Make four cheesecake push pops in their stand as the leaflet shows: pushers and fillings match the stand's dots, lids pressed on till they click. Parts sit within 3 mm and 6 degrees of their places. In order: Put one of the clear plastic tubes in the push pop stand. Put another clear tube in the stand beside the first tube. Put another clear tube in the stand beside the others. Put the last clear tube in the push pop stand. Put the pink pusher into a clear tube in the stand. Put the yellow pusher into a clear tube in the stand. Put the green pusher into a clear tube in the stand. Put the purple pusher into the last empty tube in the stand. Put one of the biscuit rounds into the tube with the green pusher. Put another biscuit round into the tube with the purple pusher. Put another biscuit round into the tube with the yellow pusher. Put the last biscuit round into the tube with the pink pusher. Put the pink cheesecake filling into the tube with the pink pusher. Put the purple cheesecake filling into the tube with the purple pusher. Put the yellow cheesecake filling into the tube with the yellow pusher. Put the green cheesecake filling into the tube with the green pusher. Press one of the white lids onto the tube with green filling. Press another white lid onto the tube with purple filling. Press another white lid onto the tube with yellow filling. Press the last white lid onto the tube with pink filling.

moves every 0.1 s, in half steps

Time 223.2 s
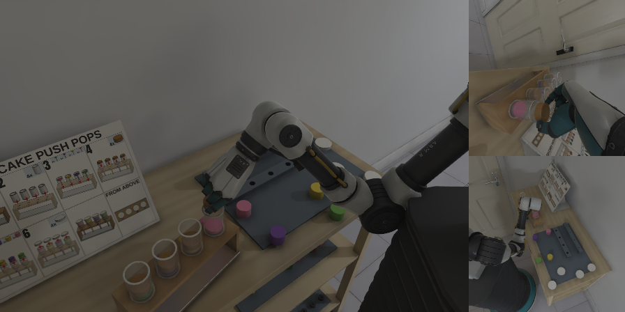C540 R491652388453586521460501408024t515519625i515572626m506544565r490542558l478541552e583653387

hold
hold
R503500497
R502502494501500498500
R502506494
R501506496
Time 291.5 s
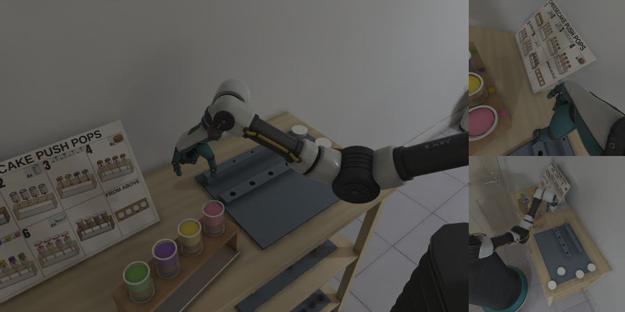C540 R479657418508599489402510519050t515502625i515591625m507543574r490540566l478539559e568633392

R558526597501528498500
R562524595502528499500
R565522591502528501500
R566520590504528501500
R570520589504526501500
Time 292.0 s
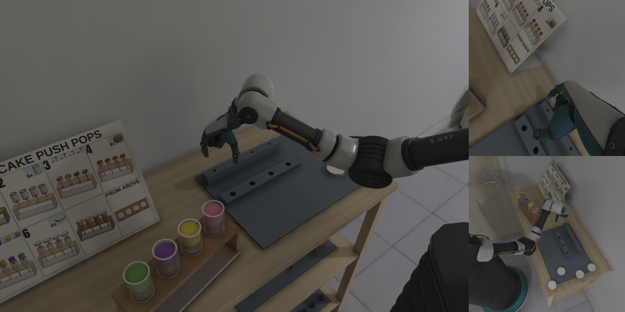C540 R494663442506599488410510541050t515502625i515591625m507543574r490540566l478539559e583638407

R571520587504526501500
R569520586504526501500
R567520586504528501500
R570522584503528503500
R572524583501528502500
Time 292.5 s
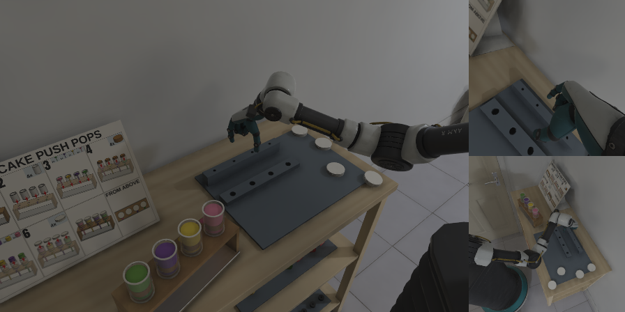C540 R510670464502599490421508561050t515502625i515591625m507543574r490540566l478539559e601637420

R576526584499528502500
R577526586499530502500
R578528585499530502500
R578528583499532502500
R577526580499532504500
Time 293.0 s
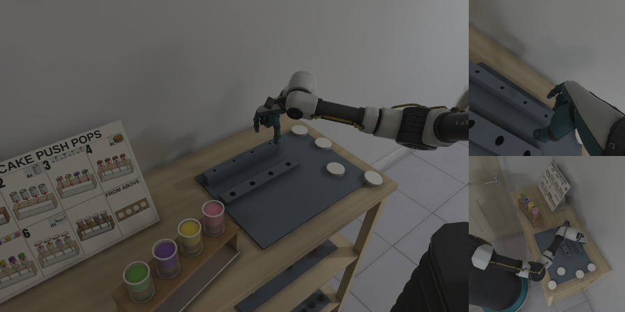C540 R529677485498599489439508579050t515502625i515591625m507543574r490540566l478539559e617631431

R577522580500532506500
R577520580500532506500
R575516580500532506500
R574514575502530507500
R575512571504530507500
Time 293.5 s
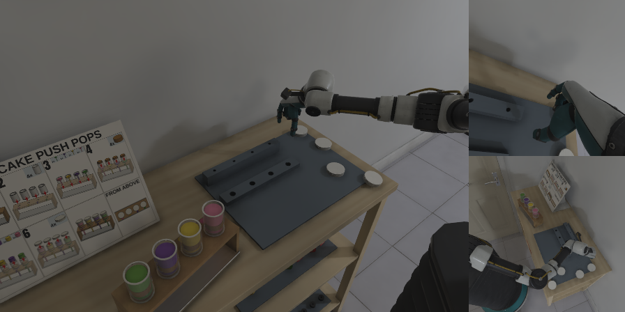C540 R547683505490599490462505592050t515502625i515591625m507543574r490540566l478539559e627623437

R571514564505526505500
R564516560505524505500
R551526546503518505500
R537534531503512503500
R521538514501506502500
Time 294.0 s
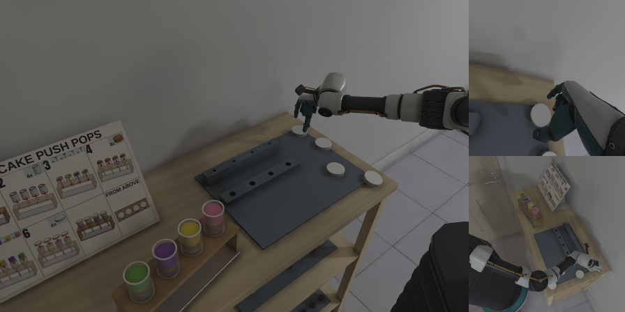C540 R561688519484599495478502598050t515502625i515591625m507543574r490540566l478539559e628623437

R510534503
R503526497
R500518494
R501508496
hold
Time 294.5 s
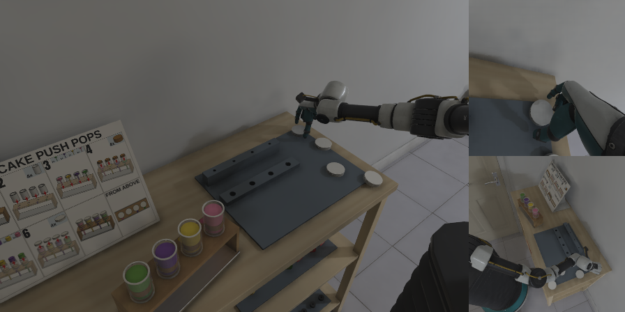C540 R562696520483598495479501598050t515502625i515591625m507543574r490540566l478539559e624627434

hold
R501496496
hold
R499496496
R499496496
hold
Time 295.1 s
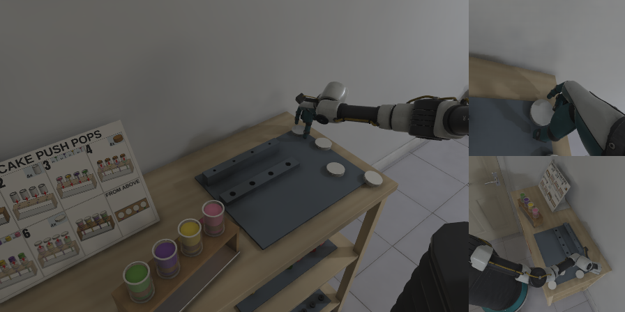C540 R562696520483598495480501598050t515502625i515591625m507543574r490540566l478539559e623627434

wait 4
R500494494
hold
hold
R501494496
hold
hold
R501500498t500504500i500495500
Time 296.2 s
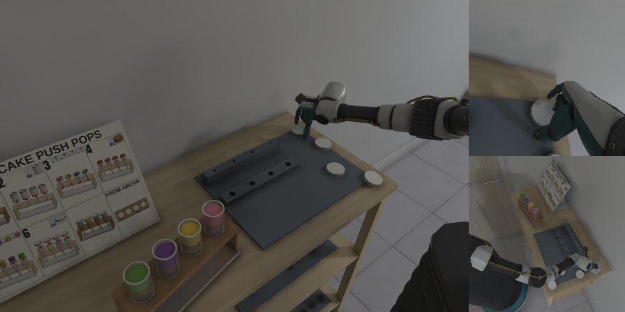C540 R562696520483598495480501598050t515502625i515591625m507543574r490540566l478539559e623627434

R498504499
R496504499t500504500i500495500
Rt500504500i500495500
Ri500495500
Rt500503500i500495500
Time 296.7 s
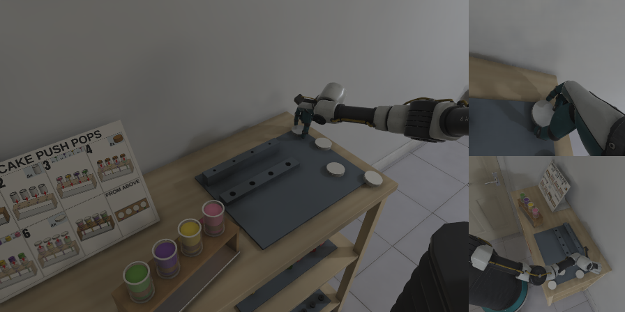C540 R561697521483598495480501598041t515508625i515583625m507543574r490540566l478539559e621628433

Rt500503500i500495500
Rt500503500i500495500
R501496496t501500500i500499500
Rt501505500i501495500m500500499r500500498l501501499
Rt501507500i501494500m500500497r500500497l501500497
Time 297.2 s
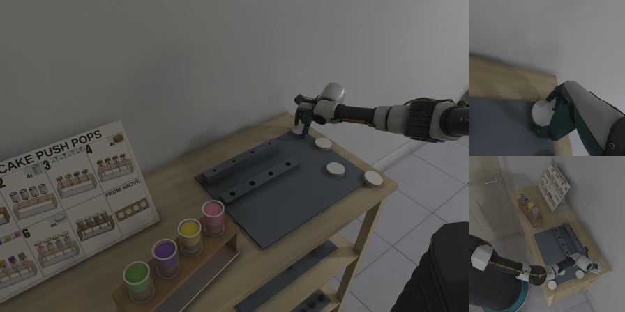C540 R562698521483599495480501598038t515509625i515579625m507543574r490540566l478539559e620628433

Rt500508499i501493499l501500497
Ri500493499m500500497r500500497
Rt500508499i500492499m500500497r500500497l500500497
Rt500508500m500500497
Rm500500497r500500497l500501498
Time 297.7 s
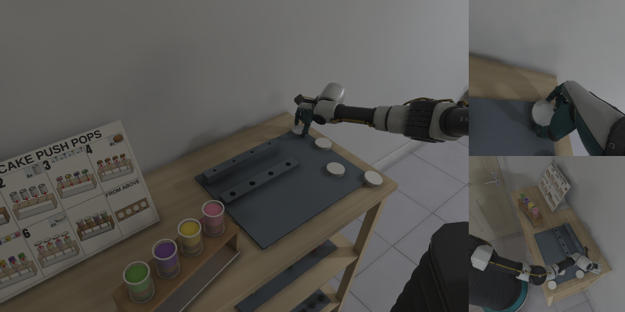C540 R562698521483598495480501598036t515510624i515578625m507544569r490540561l479539555e620628433

hold
R501490496m500500497r500501498l500501499
R503484497
R501476496
R498468493m500501499r500501499l500501499
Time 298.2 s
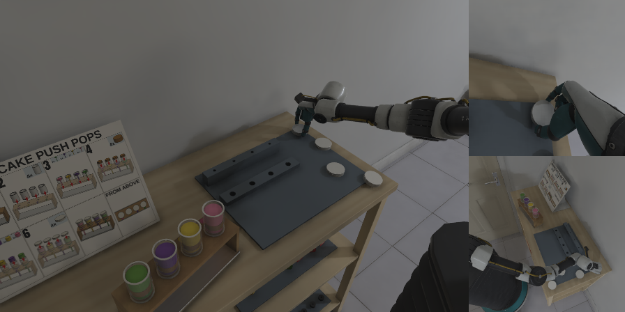C540 R562696521483599496480501598036t515510624i515578625m507544565r490541559l478540553e622627434

R489460487501498498500
R477456477499492496500
R461458462497486495500
R447462452497482495500
R438464441496480493500
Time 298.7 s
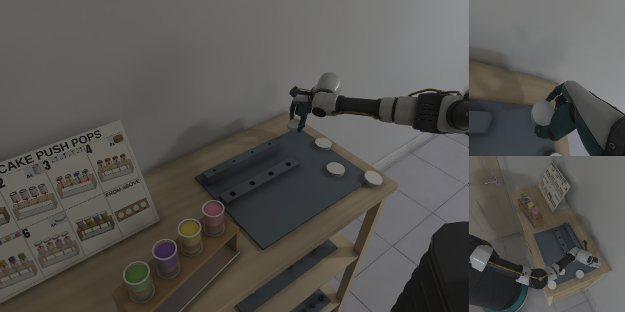C540 R555687515487599494472503596037t515510624i515578625m507545564r490542558l478541552e625624436

R432462433496476491500
R428458425498474491500
R427458419498472491500
R431458414498470491500
R433458408498470493500
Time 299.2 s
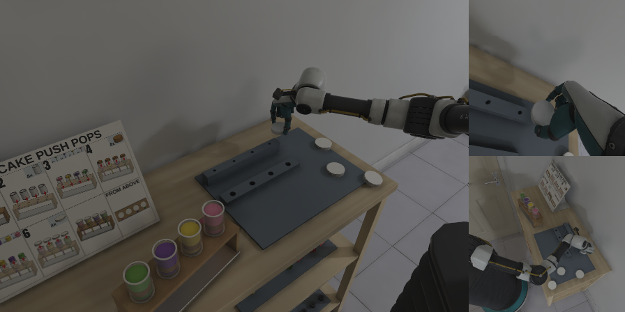C540 R538678497496599490452507588037t515510624i515578625m507545564r490542558l478541552e620627434

R433458406499470496500
R431460407497472495500
R431462407497472497500
R433466408496474499500
R433470406496474501500
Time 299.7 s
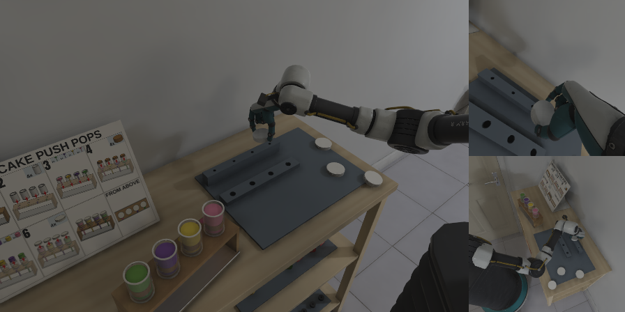C540 R522670477502599488435510575036t515510624i515578625m507545564r490542558l478541552e609633427

R434474404493474502500
R436476403493474502500
R438478405493476502500
R437476407493476504500
R435472407491476504500
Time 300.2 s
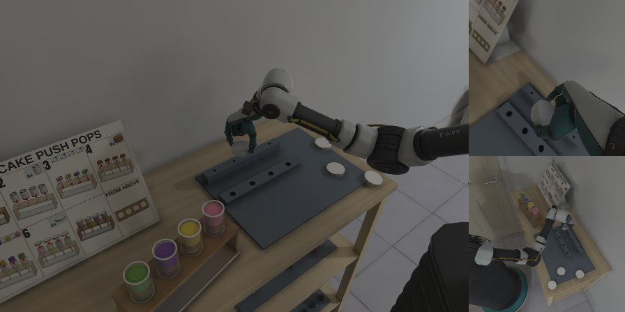C540 R504664452503599483419512557036t515510624i515578625m507545564r490542558l478541552e594638416

R438472405493476504500
R436472403493478504500
R438476403493478504500
R439474401495476503500
R441474402495474503500
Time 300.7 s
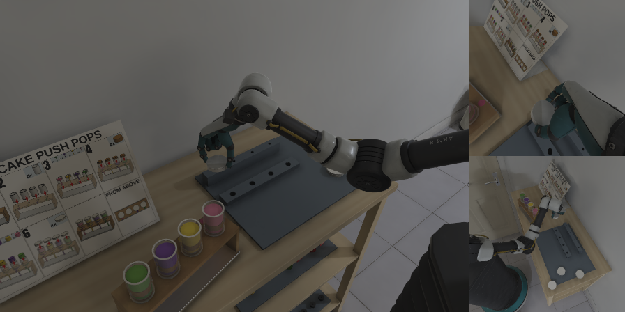C540 R488659429504597478409513539036t515510624i515578625m507545564r490542558l478541552e578637401

R442474403497474503500
R443474401497476503500
R441474400497476503500
R442472398497474503500
R449472396498474506500
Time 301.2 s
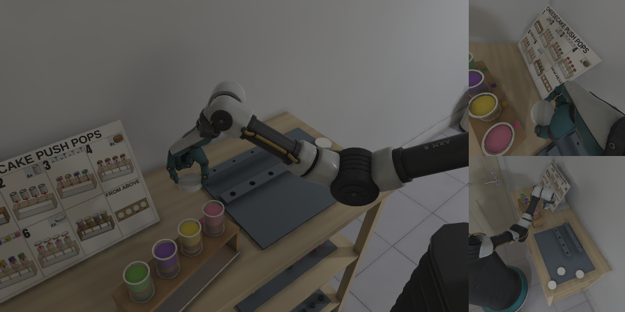C540 R473653405507597476402511518036t515510624i515578625m507545564r490542558l478541552e564631386

R455472394500474506500
R458472392500474506500
R460472391501474504500
R463476390501474504500
R467480389500474506500
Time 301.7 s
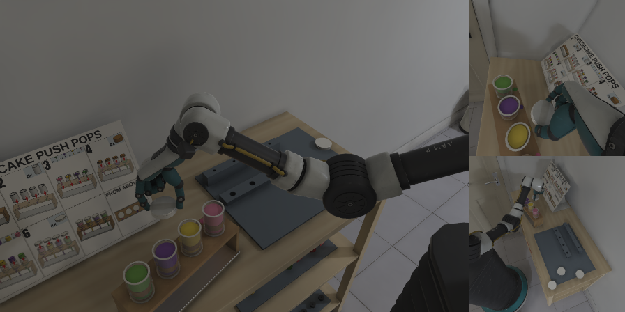C540 R462648379508597478400508496036t515510624i515578625m507545564r490542558l478541552e556623372

R471480392502474507500
R475482397502476507500
R481486405503478505500
R486496417503482505500
R490504426503484505500
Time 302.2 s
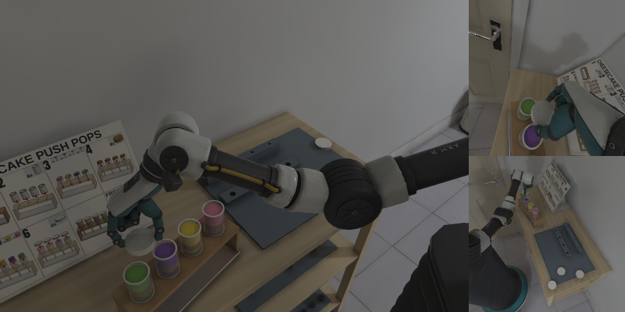C540 R456645355508598482403504476036t515510624i515578625m507545564r490542558l478541552e551615360

R493516444503486505500
R498526464
R501530482501496502500
R503526490
R503516497
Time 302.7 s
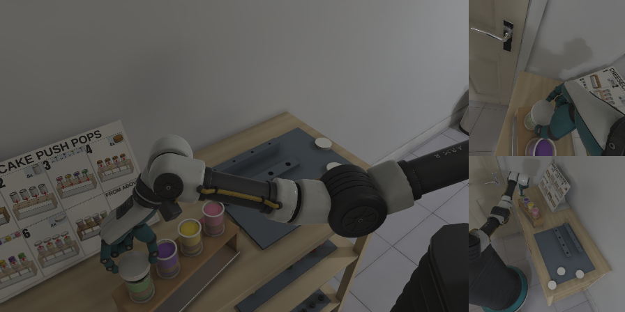C540 R454651347507598484405502470036t515510624i515578625m507545564r490542558l478541552e552615356

hold
R502500499
hold
hold
R502498499
hold
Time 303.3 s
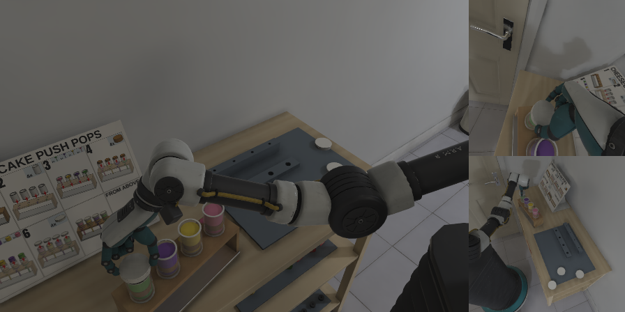C540 R454653347507598484405502470036t515510624i515578625m507545564r490542558l478541552e552616356

hold
hold
R503496497
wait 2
R501498496
hold
R501500496501500498500
R503500497
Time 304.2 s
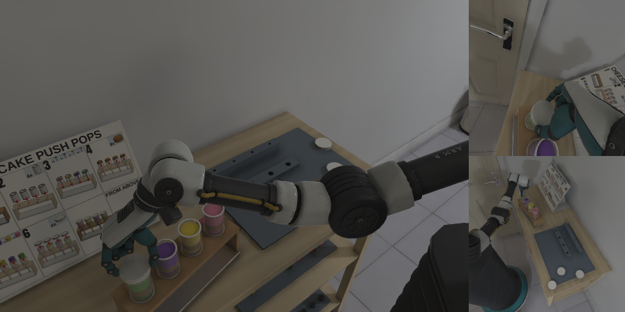C540 R454653347507598484405502470036t515510624i515578625m507545564r490542558l478541552e552615356

R503502497t499508499r500501499
hold
hold
R502498499
hold
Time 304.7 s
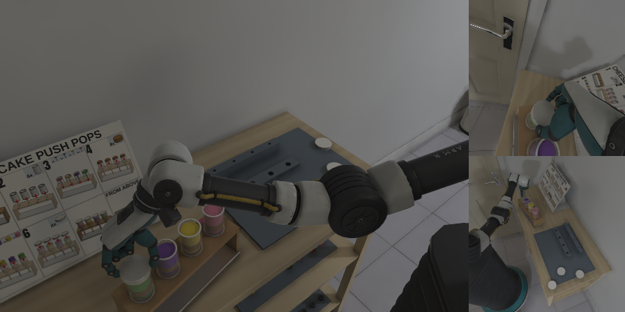C540 R454654347508598484405503470036t514511624i515578625m507545564r490543557l478541552e552615356

hold
hold
hold
Rt501507500
hold
R504498499
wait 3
R502498499
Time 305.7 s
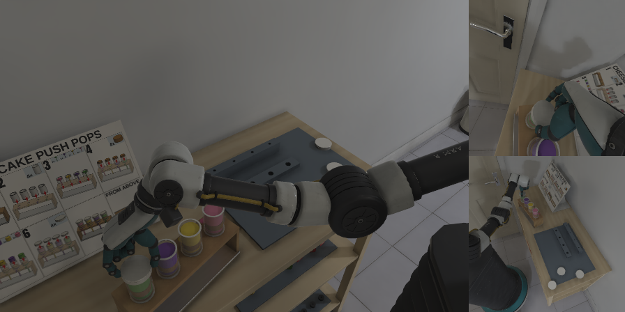C540 R455654347508598484405503470036t514510624i515578625m507545564r490543557l478541552e552616356

R503500497
R503502497
hold
R501500496
Rt502508500
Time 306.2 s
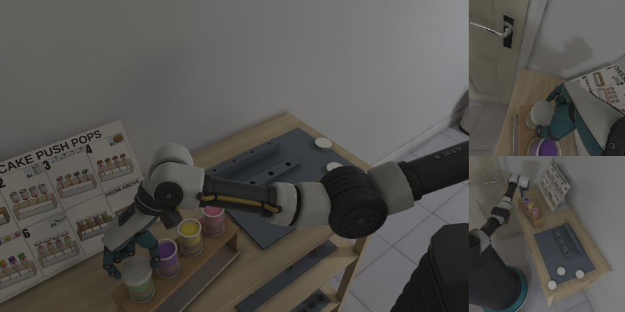C540 R454655347508598484405503470036t514510624i515578625m507545564r490543557l478541552e552616356

R503498497
hold
hold
hold
Rt500511500i501490499m500500501
Rt501520498i502481497r500500501
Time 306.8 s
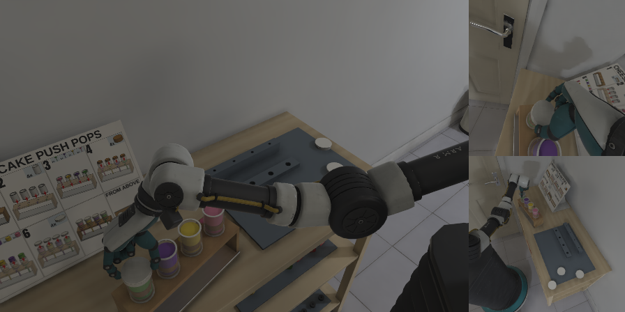C540 R455655347508598484405503470036t515511624i515578625m507545564r490543557l478541552e552616356

Rt502530495i504472493
R502500499t502530494i504471492m500500499r500500499
Rt502531494i503470492l500500499
R502502499m500500498
R503502497l500501499
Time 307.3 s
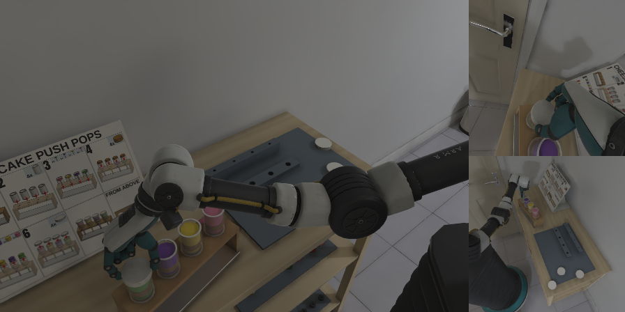C540 R455656347508598484405503470035t515511625i515577625m507545563r490542557l478541551e552616356

R502504499
R502504499
R502502499
R502502499
R502504499
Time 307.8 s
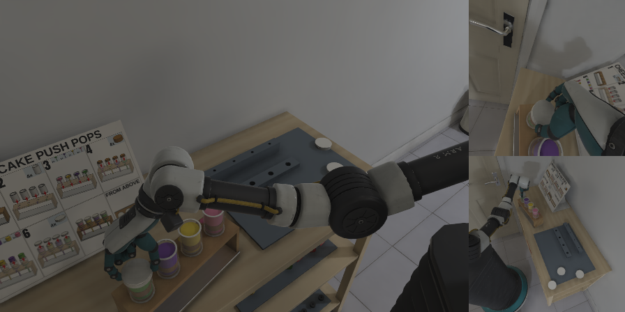C540 R455657347508598484405502470034t515512625i515577625m507545563r490542557l478542551e552616356

R502506499
hold
hold
R505504497
hold
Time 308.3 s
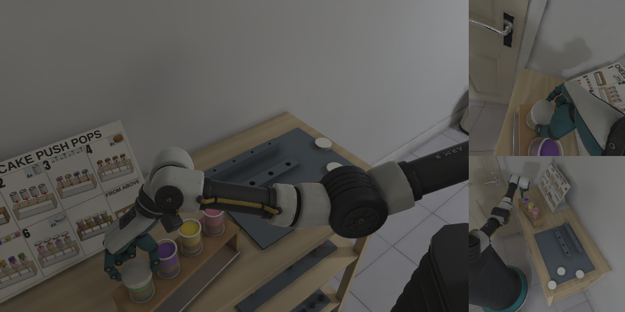C540 R454657347507598484405502470034t515512625i515577625m507545563r490542557l478542551e552616356

hold
hold
R505506497
R505508497
R505510497
R504512499
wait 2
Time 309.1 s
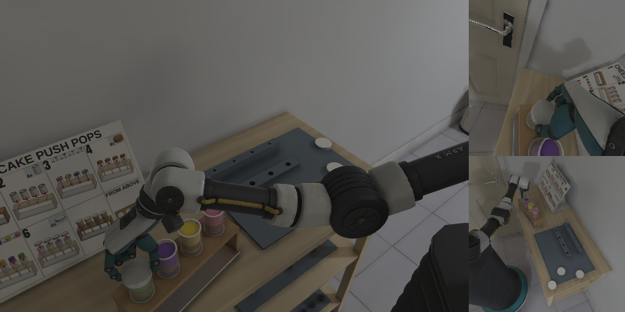C540 R454658347507598484405502470034t515512625i515577625m507545563r490542557l478542551e552616356

hold
R504508499
R505502497
R503498497
R503494497
R505492497
R505490497
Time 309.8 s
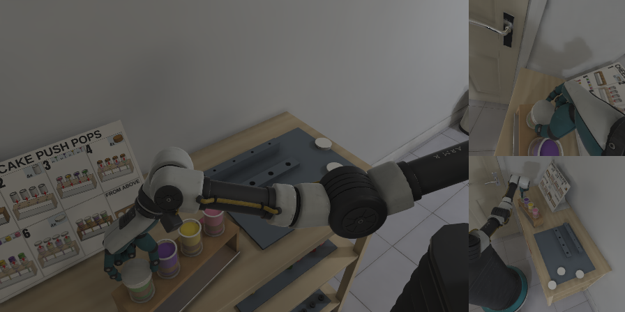C540 R454657347508598484405503470034t515512625i515577625m507545563r490542557l478542551e552616356

hold
R503490497
hold
hold
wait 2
R501496498
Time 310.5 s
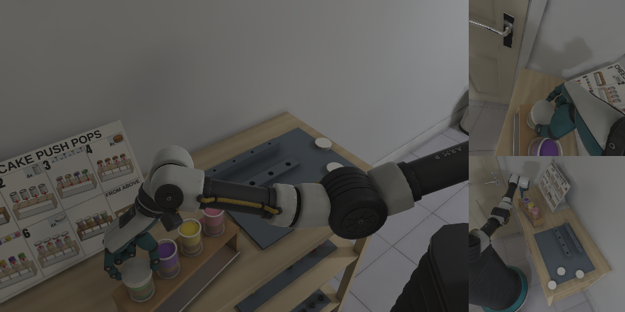C540 R455657347508598484405503470034t515512625i515577625m507545563r490542557l478542551e552616356

R501498498
R501498498
R501500498
R501500498
hold
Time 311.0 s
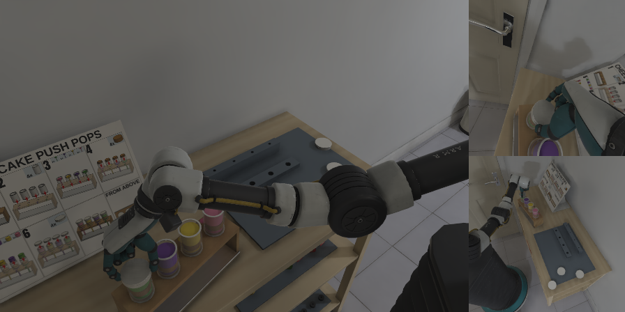C540 R454657347508598484405503470034t515512625i515577625m507545563r490542557l478542551e552616356

R503498497
hold
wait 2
Rt501523496i502478495r500501499
Rt500508499i501492499r500500499
Rt500499500i500501500r500499500
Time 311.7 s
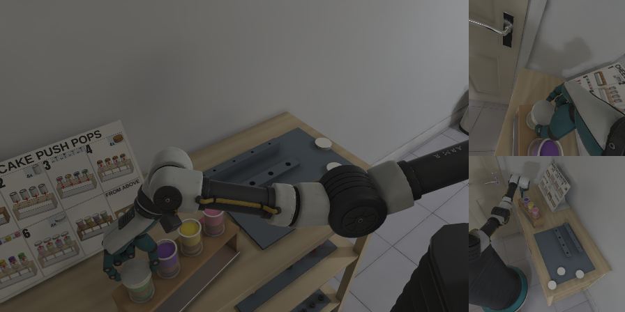C540 R454657347508598484405502470035t515511624i515577625m507545563r490543556l478542551e552616356

Rt500497500i500503500r500500501
Rt500496500i500505500
Rt500493500i500510500m500499505r500498503l501498503
Rt500496500i500508500m500498507r500498506l501497505
Rt500499500i500504500m500499508l500499503
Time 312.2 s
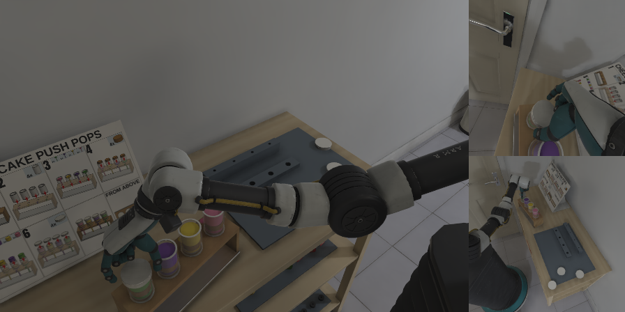C540 R454658347508598484405503470047t515504625i515588625m507543568r490540561l479540555e552616356

Rt500502500m500500506l500500502
Rr500500502l500500502
Rm500501502r500500502
Rr500500502l500500502
Rr500500502l500500502
Rl501499503
R502492499t500497500i500503500
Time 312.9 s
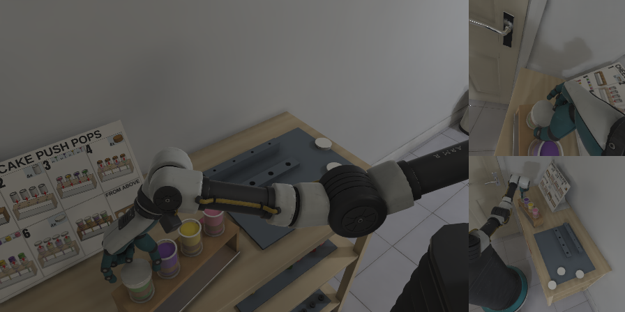C540 R454658347508598484405503470046t515505625i515588625m507544574r490540566l479539559e552616356

R502484499m500500501
R503474503
R505464505500502500500
R508460517499508498500
R515460529497512495500
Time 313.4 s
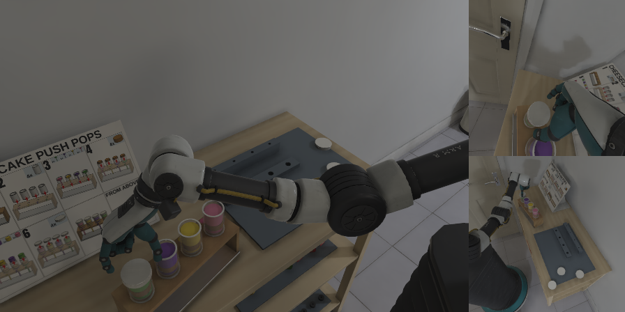C540 R455651350508598483404503473050t515503625i515591625m507544575r490540566l479539560e552615356

R522466548496516491500
R529470565497522489500
R538480579495528488500
R546490588496532486500
R550498593496534486500
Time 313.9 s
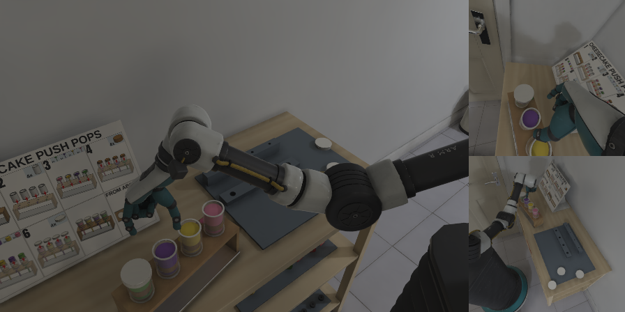C540 R463646368513596477401512494050t515503625i515591625m507544575r490540566l479539560e554621364

R554502596496536486500
R559506598496538486500
R562510595498538487500
R563512593499538487500
R564514591499538487500
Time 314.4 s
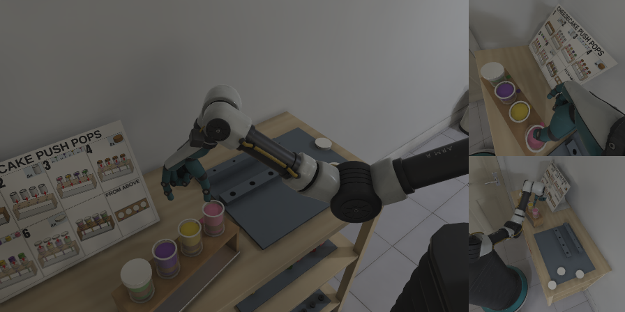C540 R478649391514594470406522525050t515503625i515591625m507544575r490540566l479539560e562632377

R566514590501538490500
R568516590501538490500
R568516590503538490500
R568518588504536493500
R569520586506536493500
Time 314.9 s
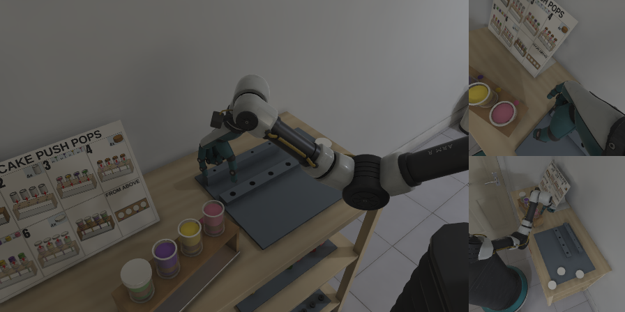C540 R494654414510594467420528554050t515503625i515591625m507544575r490540566l479539560e574639391

R572520585508536494500
R574516583510536494500
R573516581510534494500
R575520580510534494500
R577524580512534495500
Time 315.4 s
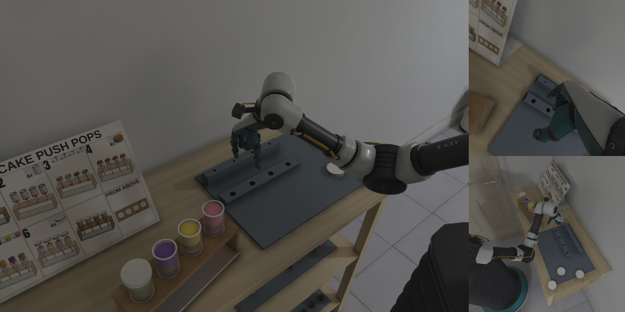C540 R510659433506596471439526575050t515503625i515591625m507544575r490540566l479539560e591643406

R579528581512536495500
R578526578511534497500
R578528578509534496500
R579530579510536494500
R578532576510536494500
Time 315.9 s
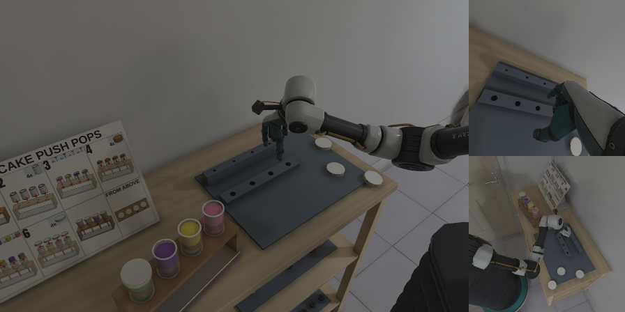C540 R531668455502598479468520593050t515503625i515591625m507544575r490540566l479539560e612640421

R579532572508536494500
R578532570508538494500
R579532572508540494500
R581530575508540494500
R580528577507540496500
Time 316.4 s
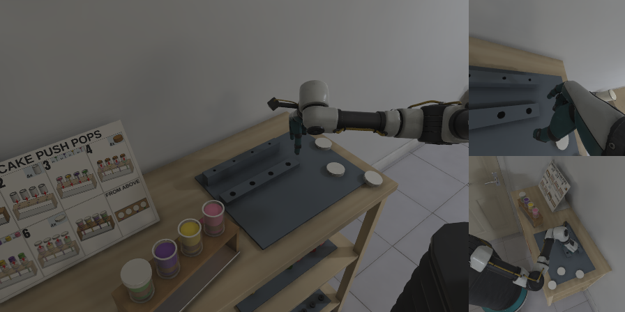C540 R550676473500599485501515599050t515503625i515591625m507544575r490540566l479539560e628630432

R580528577507542496500
R579526574509542498500
R578522570511540499500
R578516568513538499500
R574516563513536499500
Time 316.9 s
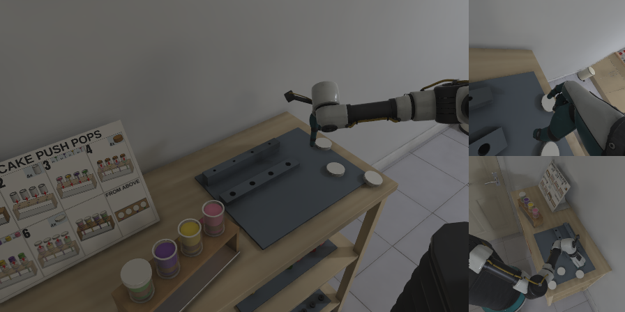C540 R570683492498600494534507594050t515503625i515591625m507544575r490540566l479539560e637618439

R565516556513532499500
R554524544510526501500
R541532532508520500500
R526538518506512500500
R511538505504506499500
